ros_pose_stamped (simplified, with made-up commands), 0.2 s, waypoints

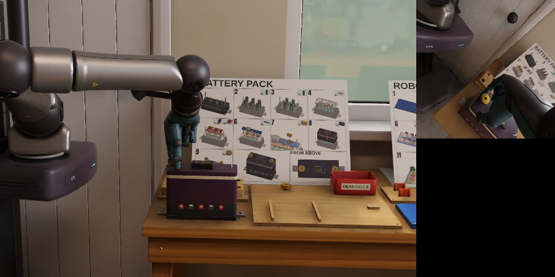R 389 -13 119, 0 0 -100, -41 91 0, 31, tips 14 15 124, 15 79 126, 7 44 71, -10 41 64, -22 39 57. Base. Camera 734 -1326 475, -20 96 -22, 98 20 1
pose: {position: {x: 0.3890, y: -0.0128, z: 0.1192}, orientation: {x: 0.207, y: -0.978, z: -0.001, w: 0.001}}
gripper: {position: 0.0314}
thumb: {thumb_x: 0.0144, thumb_y: 0.0151, thumb_z: 0.1243}
index: {index_x: 0.0147, index_y: 0.0788, index_z: 0.1256}
middle: {middle_x: 0.0065, middle_y: 0.0442, middle_z: 0.0712}
ring: {ring_x: -0.0104, ring_y: 0.0407, ring_z: 0.0641}
little: {little_x: -0.0218, little_y: 0.0392, little_z: 0.0566}
base: {forward: 0.0000, left: 0.0000, turn_left: 0.000}

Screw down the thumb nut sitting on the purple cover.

pose: {position: {x: 0.4074, y: -0.0262, z: 0.1181}, orientation: {x: 0.207, y: -0.978, z: 0.000, w: 0.001}}
gripper: {position: 0.0311}
thumb: {thumb_x: 0.0145, thumb_y: 0.0152, thumb_z: 0.1244}
index: {index_x: 0.0147, index_y: 0.0782, index_z: 0.1256}
middle: {middle_x: 0.0066, middle_y: 0.0440, middle_z: 0.0741}
ring: {ring_x: -0.0104, ring_y: 0.0407, ring_z: 0.0646}
little: {little_x: -0.0215, little_y: 0.0393, little_z: 0.0584}
base: {forward: 0.0000, left: 0.0001, turn_left: 0.000}
